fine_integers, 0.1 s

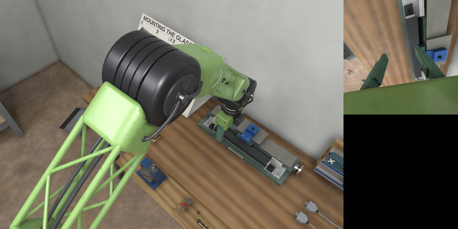R 957 -216 992, 0 0 -100, 96 -27 0, 70. Base. Camera 334 -313 1851, 55 29 -78, 46 -89 0
95674,-21636,99234,25005,18963,5,6951,0,0,0

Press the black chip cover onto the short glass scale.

done
